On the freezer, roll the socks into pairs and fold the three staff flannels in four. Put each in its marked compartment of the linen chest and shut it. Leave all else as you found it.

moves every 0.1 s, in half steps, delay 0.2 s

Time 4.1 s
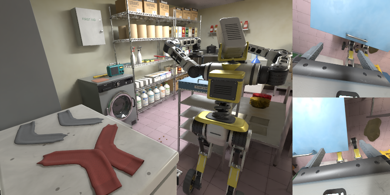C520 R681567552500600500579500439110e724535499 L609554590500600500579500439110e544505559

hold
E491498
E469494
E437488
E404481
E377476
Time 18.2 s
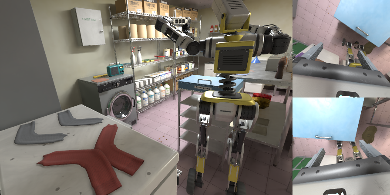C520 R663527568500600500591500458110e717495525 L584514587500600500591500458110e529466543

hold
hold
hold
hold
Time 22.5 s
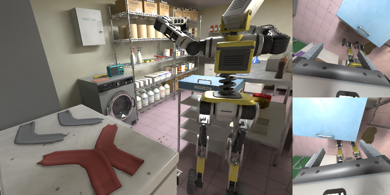C520 R659527569500600500593500462110e715495529 L580514586500600500593500462110e526466538

B500500557
L497500500 B500500563
B500500569
B500500574
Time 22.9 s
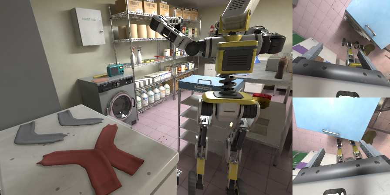C520 R645527573500600500597500476110e706495542 L564514578500600500597500476110e517466524

B500500577
B500500579
B500500580
B500500580
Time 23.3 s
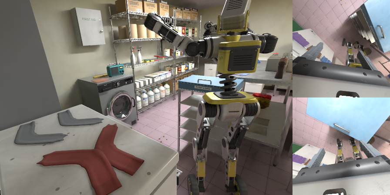C520 R620527575500600500600500500110e684495562 L540514560500600500600500500110e508466492

B500500579
B500500576
B500500571
R500500500 B500500566
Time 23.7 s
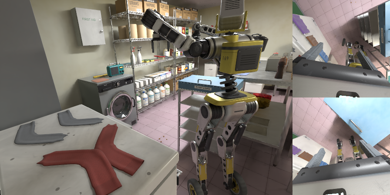C520 R599527572500600500598500521110e667495571 L524514541500600500598500522110e506466471

B500500560
B500500553
B500500544
B500500536
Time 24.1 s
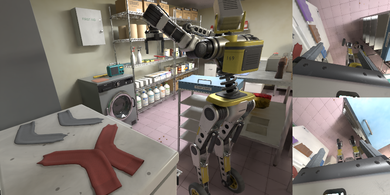C520 R579527565500600500591500541110e647495578 L513514519500600500591500541110e510466447

L502500502 B500500526
B500500516
R502500502 B500500507
L500500502
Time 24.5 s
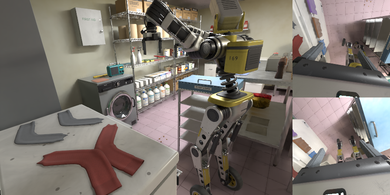C520 R569527559500600500586500551110e635495580 L508514506500600500586500551110e513466435

hold
hold
hold
E499500
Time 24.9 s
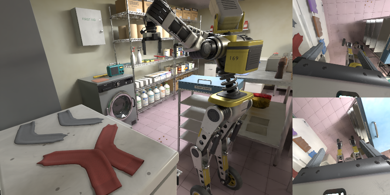C520 R569527559500600500585500552110e634495580 L508514505500600500585500552110e514466433

E490505
E480511
E477513
hold
hold
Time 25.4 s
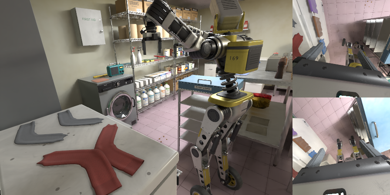C520 R569527559500600500586500552110e634495580 L508514505500600500585500552110e514466433

hold
hold
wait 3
R504502501500504500500
R508506501498510502496e517490506
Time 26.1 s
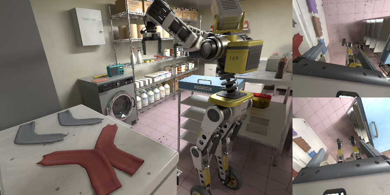C520 R569527559500600500586500552110e634495580 L508514505500600500585500552110e514466433

R515512504496520503500e530486510
R519516507497528505497e534486511
R524518509497532505500e541496514
R526520508497534505497
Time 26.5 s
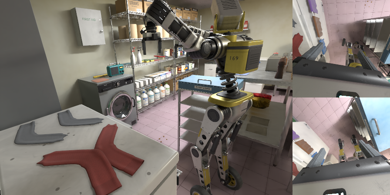C520 R571528560498600499591502542105e637493581 L508514505500600500585500552110e514466433

R524520509497534505500
R522520509497534505497
R521520507495532505500
R523520507495532505500
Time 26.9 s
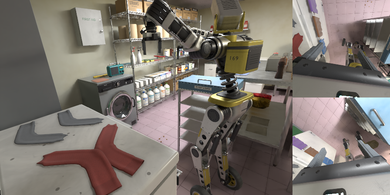C520 R576533561494600497598506518099e645494584 L508514505500600500585500552110e514466433

R524520509496532503500
R524518509496532503495
R524518509497532505500
R524518509497534505497
